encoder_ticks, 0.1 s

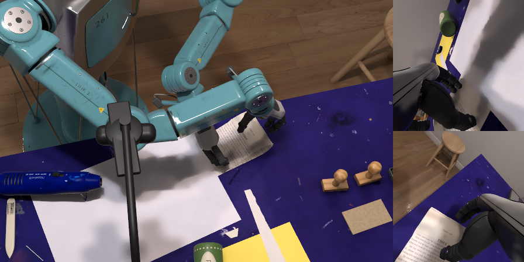R joints 73 7 -61 71 53 -80 5, 569 -2 812, -19 -20 -96, 65 71 -28, 65, tips 15 7 125, 21 86 126, 4 87 126. L joints 64 2 -84 91 9 -78 37, 507 -84 766, 33 27 -91, -72 69 -5, 60, tips 15 -9 125, 21 -84 126, 4 -85 125. Torso joints 225. Camera 720 -727 2065, -19 45 -88, 87 50 7
2879,2127,1350,2851,2648,1136,2105,65,15,7,125,21,86,126,4,87,126,2779,2069,1089,3082,2149,1155,2474,60,15,-9,125,21,-84,126,4,-85,125,225

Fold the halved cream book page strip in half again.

2885,2121,1361,2848,2643,1157,2103,65,15,7,125,21,86,125,4,87,125,2772,2078,1083,3079,2136,1171,2482,59,20,-11,125,21,-83,126,4,-84,125,225
